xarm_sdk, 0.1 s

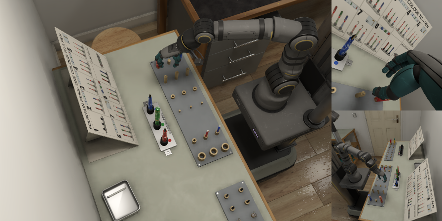R 461 -169 1027, -1 -1 -100, 91 -41 0, 33, tips 13 16 105, 18 62 105, 4 62 105. Base. Camera 776 476 2148, -19 -39 -90, -92 38 3
arm.set_servo_cartesian([461.5, -169.2, 1027.0, -179.9, 0.6, 66.1])
arm.set_gripper_position(353)
arm.move_thumb(12.9, 16.2, 105.0)
arm.move_index(17.6, 62.4, 105.1)
arm.move_middle(3.8, 62.0, 105.4)
base.move(0.0, 0.0, 0.0)

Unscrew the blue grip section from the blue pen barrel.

arm.set_servo_cartesian([498.0, -138.6, 1031.9, -180.4, 0.4, 55.5])
arm.move_thumb(13.0, 15.8, 104.5)
arm.move_index(17.3, 61.7, 105.0)
arm.move_middle(3.8, 62.1, 105.3)
